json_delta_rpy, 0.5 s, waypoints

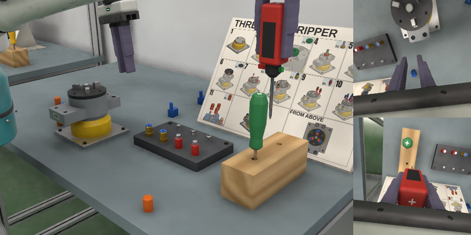R 568 -315 257, 0 0 -100, -25 97 0, 42. L 443 91 157, 3 -17 -99, -13 98 -17, 24. Base. Camera 53 -853 414, 46 81 -37, 86 -50 -3

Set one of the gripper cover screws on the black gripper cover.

{"right": {"position": {"x": 0.2, "y": 0.4, "z": 1.2}, "rotation": {"roll": -0.1, "pitch": -0.1, "yaw": 0.0}, "grip": 0.25}, "left": {"position": {"x": 58.6, "y": -139.7, "z": -35.2}, "rotation": {"roll": 6.6, "pitch": 1.1, "yaw": -4.5}}, "base": {"forward": -0.1, "left": 0.0, "turn_left": 0.0}}
